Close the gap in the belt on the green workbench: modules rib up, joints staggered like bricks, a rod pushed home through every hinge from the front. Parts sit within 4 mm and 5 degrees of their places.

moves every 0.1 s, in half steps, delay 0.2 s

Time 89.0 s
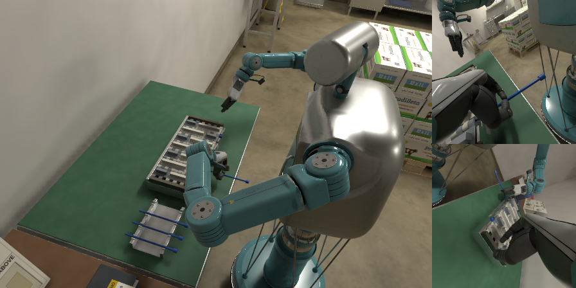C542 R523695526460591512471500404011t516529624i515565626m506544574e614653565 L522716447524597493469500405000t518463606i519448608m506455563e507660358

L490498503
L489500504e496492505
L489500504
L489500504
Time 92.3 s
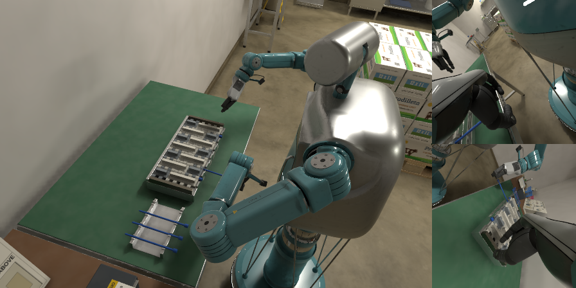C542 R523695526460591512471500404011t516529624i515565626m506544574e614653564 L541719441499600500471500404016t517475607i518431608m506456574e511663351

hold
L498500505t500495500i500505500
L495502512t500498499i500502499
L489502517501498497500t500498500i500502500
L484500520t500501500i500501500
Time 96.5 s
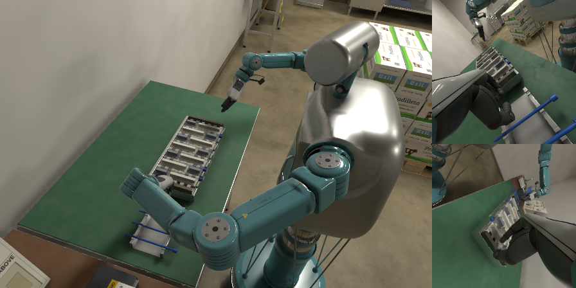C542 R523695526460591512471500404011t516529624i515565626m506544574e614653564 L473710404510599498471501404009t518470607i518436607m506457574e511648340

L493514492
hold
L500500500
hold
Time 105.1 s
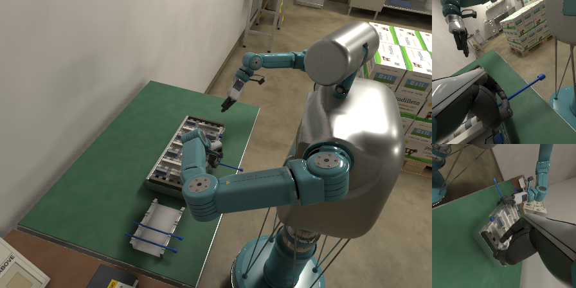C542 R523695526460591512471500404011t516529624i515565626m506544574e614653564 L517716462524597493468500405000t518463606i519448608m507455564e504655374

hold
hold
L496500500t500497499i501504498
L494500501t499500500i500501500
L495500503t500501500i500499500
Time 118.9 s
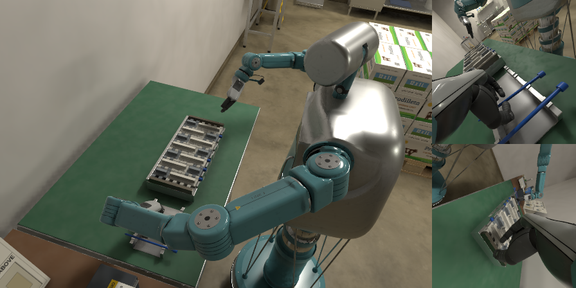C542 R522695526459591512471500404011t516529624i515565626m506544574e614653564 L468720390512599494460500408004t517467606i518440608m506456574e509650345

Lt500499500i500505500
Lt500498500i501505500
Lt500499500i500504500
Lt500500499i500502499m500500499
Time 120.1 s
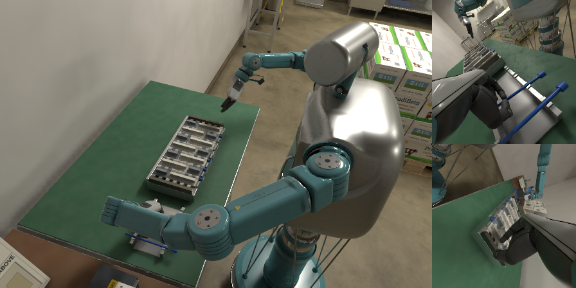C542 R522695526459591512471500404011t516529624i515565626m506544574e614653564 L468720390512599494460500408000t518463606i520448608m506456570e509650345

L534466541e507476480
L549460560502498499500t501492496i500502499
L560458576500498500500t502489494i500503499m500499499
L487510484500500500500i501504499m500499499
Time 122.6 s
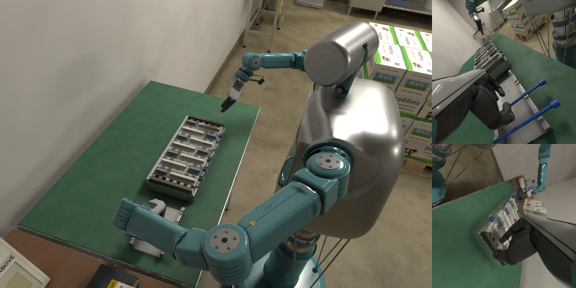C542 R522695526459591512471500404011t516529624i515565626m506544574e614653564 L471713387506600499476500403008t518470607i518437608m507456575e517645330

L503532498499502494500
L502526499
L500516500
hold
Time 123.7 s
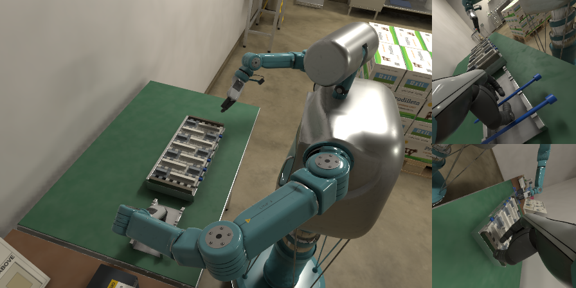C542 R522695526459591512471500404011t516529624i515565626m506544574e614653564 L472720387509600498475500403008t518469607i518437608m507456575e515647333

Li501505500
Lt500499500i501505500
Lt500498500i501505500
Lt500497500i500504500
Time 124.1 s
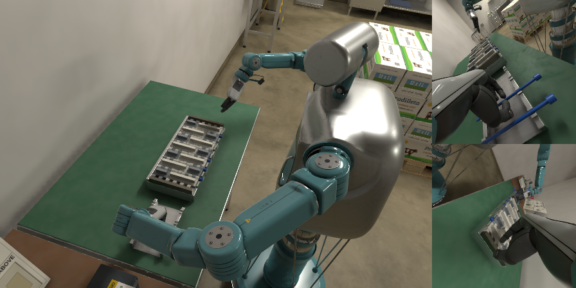C542 R522695526459591512471500404011t516529624i515565626m506544574e614653564 L472720387509600498475500403000t518465607i519444608m507456575e515647333

Lt500501499i500501499
Lt500499498i500502498m500500498
Lt501498497i501503497m500500497
hold
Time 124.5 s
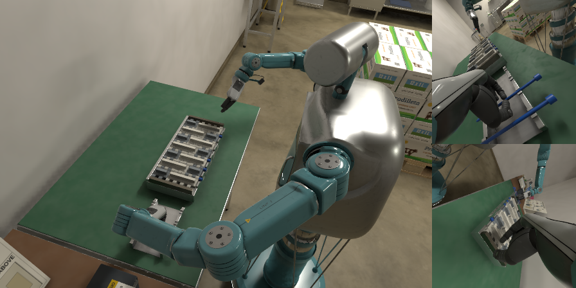C542 R522695526459591512471500404011t516529624i515565626m506544574e614653564 L472720387509600498475500403000t517464607i519447608m507456575e515647333

Lt501497499m500500497
Lt500497499i500503499m500500497
L500494500m500500497
L500488500m500500497
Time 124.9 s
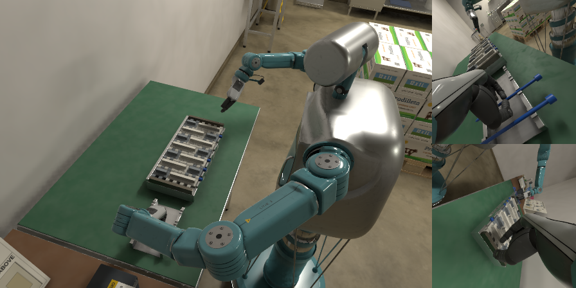C542 R522695526459591512471500404011t516529624i515565626m506544574e614653564 L472720387509600498475500403000t518464605i519448607m507456572e515647333

L500484500m500500497
L500482500m500500497
L500482500
L500482500i501503498m500500498
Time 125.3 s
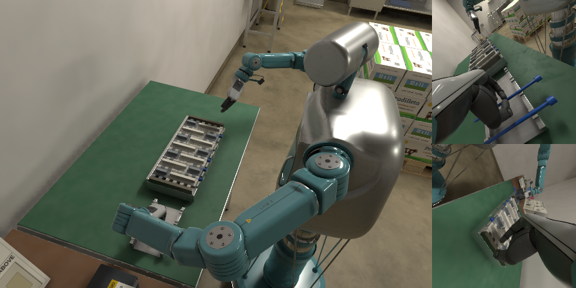C542 R522695526459591512471500404011t516529624i515565626m506544574e614653564 L472718387509600497474500403000t518463606i519448608m507456568e515646333

L500482500
L500484500
hold
L500498500
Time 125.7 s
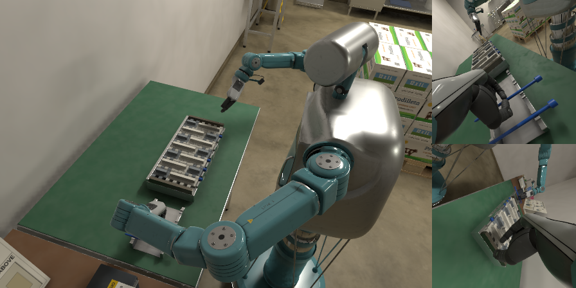C542 R522695526459591512471500404011t516529624i515565626m506544574e614653564 L472714387509600497475500403000t518463606i519448608m507456565e516645332

hold
hold
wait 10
L507498508
L514494517
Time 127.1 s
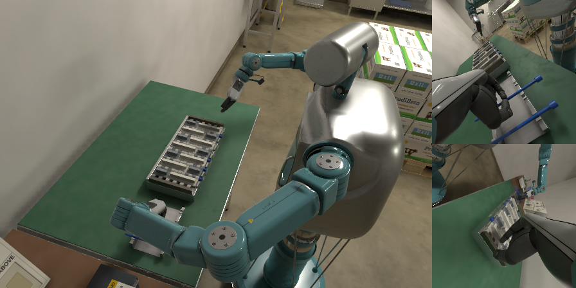C542 R522695526459591512471500404011t516529624i515565626m506544574e614653564 L472713387509600498475500403000t518463606i520448607m507456565e516645332

L525488532
L537484546e502486495
L549480560
L557476569499500498500
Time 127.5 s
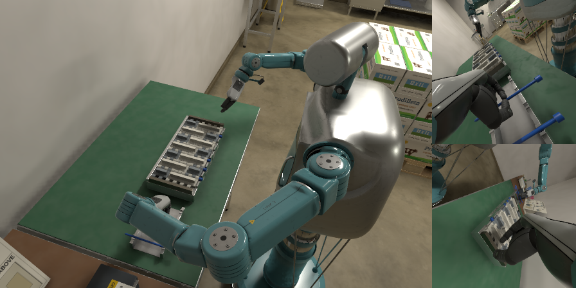C542 R522695526460591512471500404011t516529624i515565626m506544574e614653564 L477711393509600497475500403000t518463606i520448607m507456565e516643330

L560476575
L560478575
L560480575e486488517
L561484574502498499500e483488523
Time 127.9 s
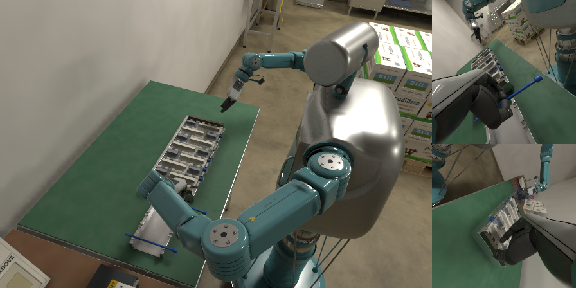C542 R522695526460591512471500404011t516529624i515565626m506544574e614653564 L488707406510599496475499403000t518463606i520448607m507456565e516641331

L561492574e480494529
L561498574501500497500e476500536
L560502576e472500545
L562502575
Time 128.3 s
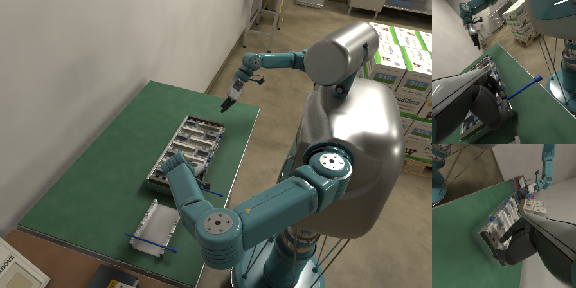C542 R522695526460591512471500404011t516529624i515565626m506544574e614653564 L501704422510599496475499403000t518463606i520448607m507456565e512639335

L562504575
L562504575
L562506575
L562506575501500497500e476498577
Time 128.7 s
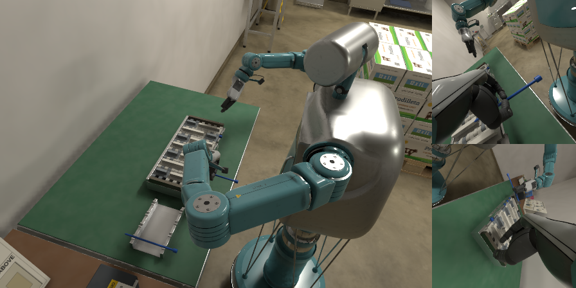C542 R522695526459591512471500404011t516529624i515565626m506544574e614653564 L514705438511599496475499403000t518463606i520448607m507456565e506639346

L561508574
L559512573
L554524568
L548534562
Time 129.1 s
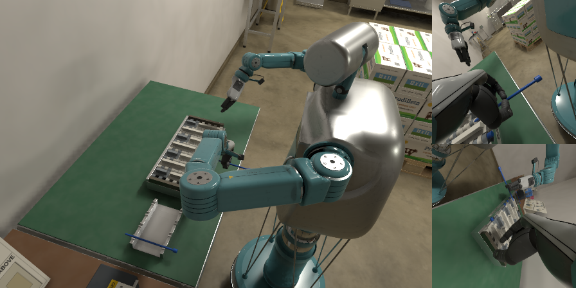C542 R522695526460591512471500404011t516529624i515565626m506544574e614653564 L528707454512599496475499403000t518463606i520448607m507456565e502640363

L533538551
L515534540502498499500
L499526528
L491516516
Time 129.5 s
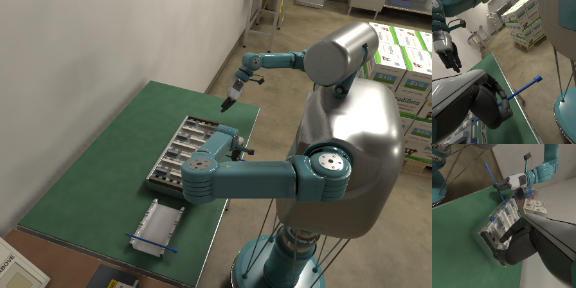C542 R522695526460591512471500404011t516529624i515565626m506544574e614653564 L536714466512599496475499403000t518463606i520448607m507456565e501645378

L487508509
L489502504
L494500501
hold
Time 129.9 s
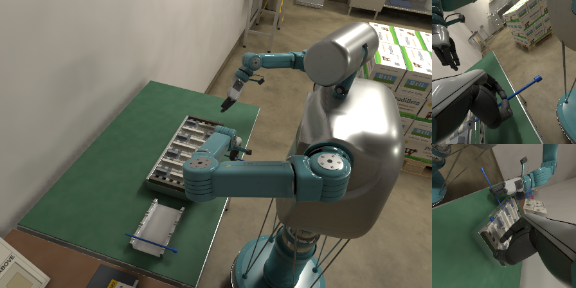C542 R522695526459591512471500404011t516529624i515565626m506544574e614653564 L535717470512599497476500403000t518463606i520448607m507456565e502648382

hold
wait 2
Lt500498500i500504498
hold
L497500502498504497500
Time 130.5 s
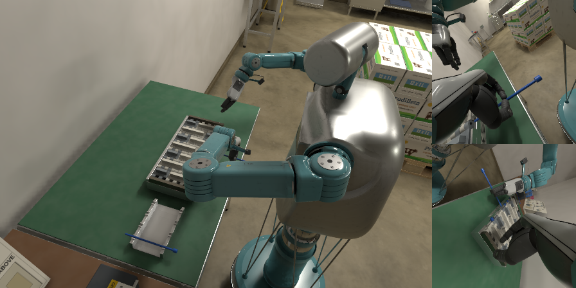C542 R522695526460591512471500404011t516529624i515565626m506544574e614653564 L534717470512599497476500403000t518463606i520448607m507456565e502648382

L495500503496506493500e500494509
L493498504498504492500
L490500503
L488500502500500500500
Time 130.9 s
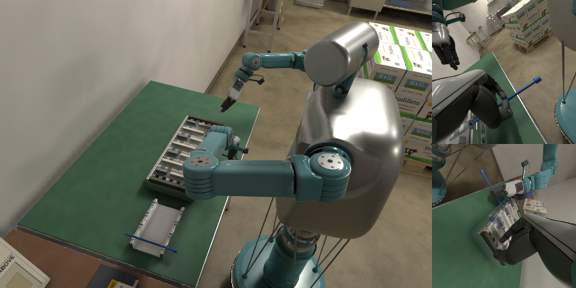C542 R522695526459591512471500404011t516529624i515565626m506544574e614653564 L533717470515599495473499404000t518464606i519448608m507456565e502648383

L488500502
L489500504
L490500503
L489498504
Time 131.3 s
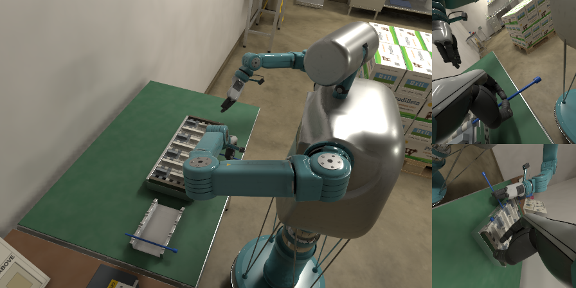C542 R522695526460591512471500404011t516529624i515565626m506544574e614653564 L531717471516599495473499404000t518464606i519448608m507456565e502648383

L487498505
L485500506
L484500504
L486500503
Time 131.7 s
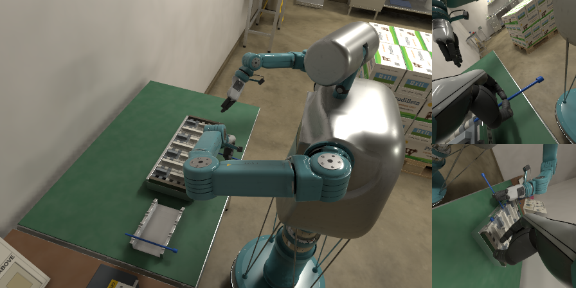C542 R522695526459591512471500404011t516529624i515565626m506544574e614653564 L529717471516599495473499404000t518464606i519448608m507456565e502649383

L486498503
L489500504
L489500504
L489500504
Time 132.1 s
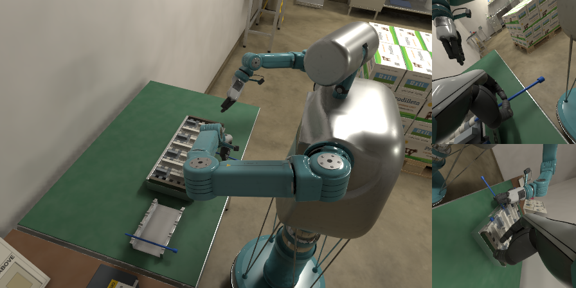C542 R522695526459591512471500404011t516529624i515565626m506544574e614653564 L526716472516599495473499404000t518464607i519448608m507456565e502649384

L489500504
L490500503
L490500503
L492500502
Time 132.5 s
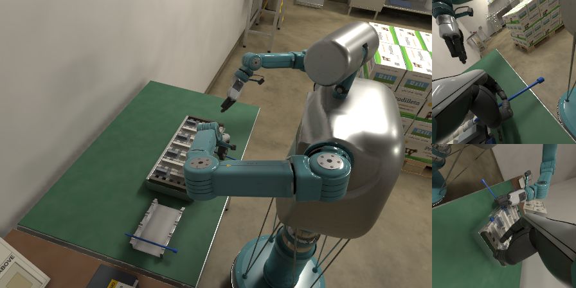C542 R522695526459591512471500404011t516529624i515565626m506544574e614653564 L524716473516599495473500404000t518464607i519448608m507456565e502650384

hold
hold
hold
L498496501
L496492500e497488502
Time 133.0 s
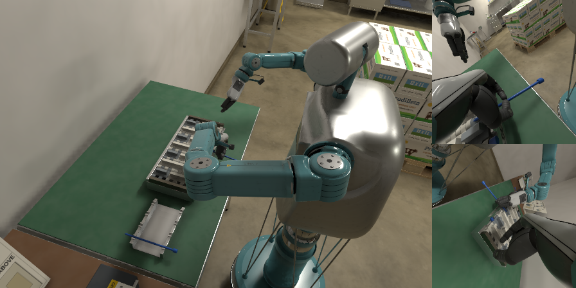C542 R522695526459591512471500404011t516529624i515565626m506544574e614653564 L523716473516599495473499404000t518464607i519448608m507456565e502650384

L491484500
L485476497499500498500
L471470489500502496500
L459466479498502492500
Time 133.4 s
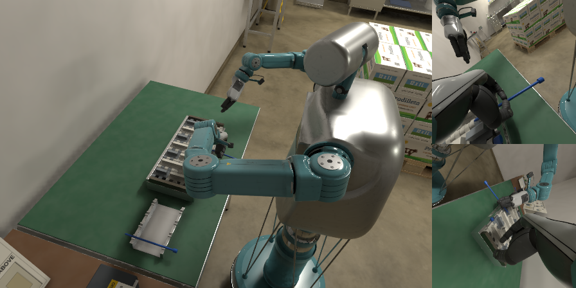C542 R522695526459591512471500404011t516529624i515565626m506544574e614653564 L521714473516599495473500404000t518464607i519448608m507456565e502648384

L445468466497504490500
L435470453496504489500
L434478443498504488500
L439486435499504489500
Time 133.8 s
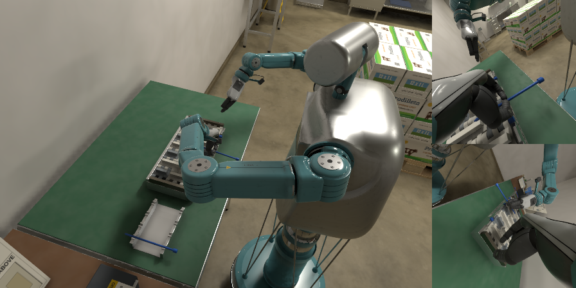C542 R522695526459591512471500404011t516529624i515565626m506544574e614653564 L512707468522597493471500404000t518464607i519448608m507456565e501647380

L446494427498504492500e501498461
L452500421496504493500e502494458
L454502418497504495500e504498457
L454504416497504495500e506502458
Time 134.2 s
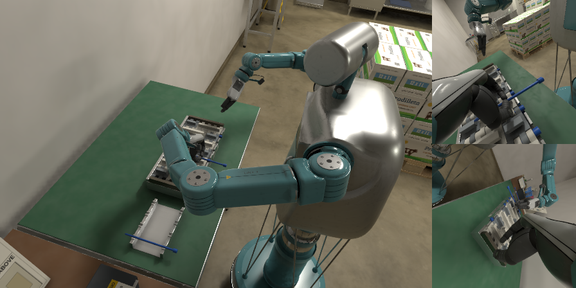C542 R522695526459591512471500404011t516529624i515565626m506544574e614653564 L499704454528596491468501405000t518464607i519448608m507456565e502648372

L454504418497504495500e507502464
L455506420497504495500e507502471
L458508425497502495500e505502477
L460512433498502497500e503502485
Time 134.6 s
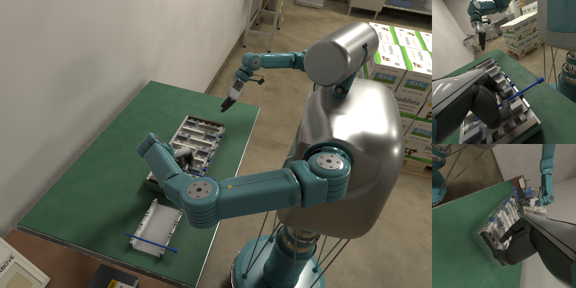C542 R522695526459591512471500404011t516529624i515565626m506544574e614653564 L490705436532594489466501406000t518464607i519448608m507456565e503648363

L464516442498502497500
L466518450t499496498
L469520456
L470522457
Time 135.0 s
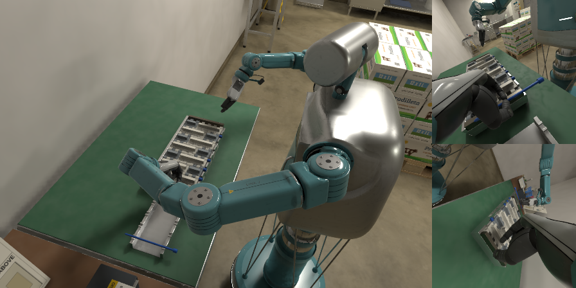C542 R522695526459591512471500404011t516529624i515565626m506544574e614653564 L482708422534593488464501407000t518464607i519448608m507456565e503649360

L472520463499500498500
L475516468
L483512477
L490508485
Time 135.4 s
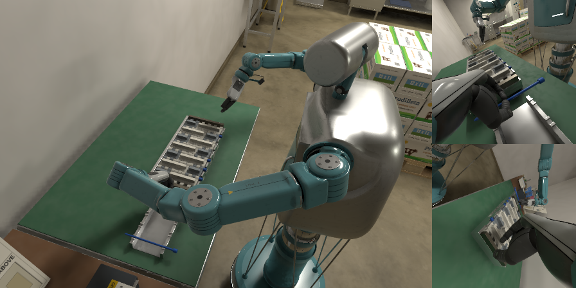C542 R522695526459591512471500404011t516529624i515565626m506544574e614653564 L475712414536593488464502407000t518464607i519448608m507456565e504651361

L496504493
hold
hold
hold
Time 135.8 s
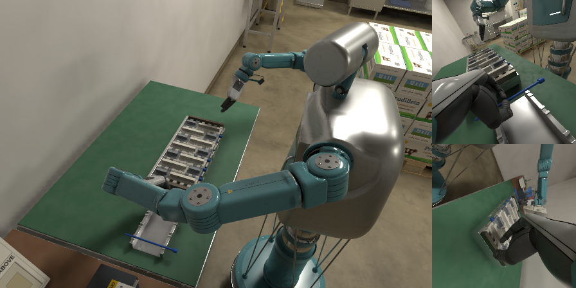C542 R522695526459591512471500404011t516529624i515565626m506544574e614653564 L474713411535593488464501407000t518464607i519448608m507456565e504652362

hold
L500504500
L500510500499498503500
L500516500500496504500
L501520497502496503500
L501522497
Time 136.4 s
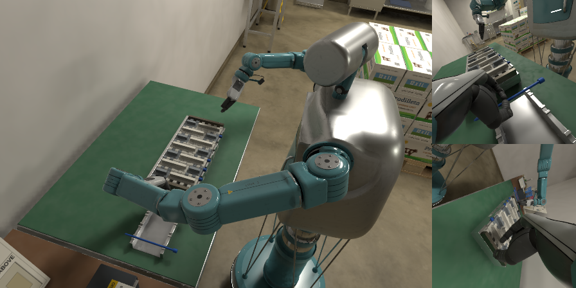C542 R522695526459591512471500404011t516529624i515565626m506544574e614653564 L473715411534593488465500406000t518464607i519448608m507456565e504652362

L500520500
L498512501
L500508500
hold
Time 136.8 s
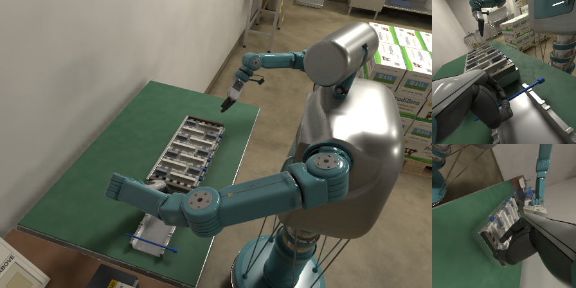C542 R522695526459591512471500404011t516529624i515565626m506544574e614653564 L473719411534594489467501406000t518464607i519448608m507456565e504655362

hold
hold
Lt500498499i501503498
Lt500499500i500501500
Lt500501500i500499500
